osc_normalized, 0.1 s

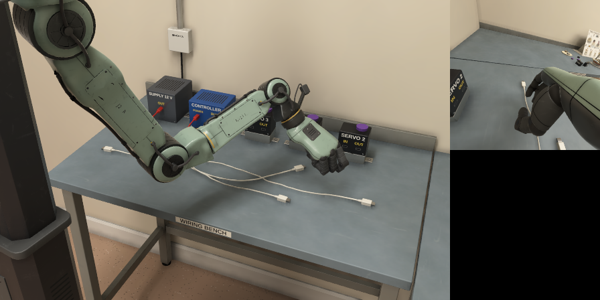R 621 -348 72, 32 -11 -94, -30 -96 2, 18, tips 22 30 129, 23 82 131, 8 52 89, -13 49 80. Base. Camera -501 -726 861, 71 45 -54, 53 -85 0

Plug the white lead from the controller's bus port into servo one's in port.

[0.011, 0.125, -0.026, -0.007, -0.004, 0.092, 0.69, 0.000, 0.000, 0.000, 0.000, 0.000, 0.000, 0.000, 0.000, 0.000, 0.000, 0.000, 0.000, 0.000, 0.000, 0.000]
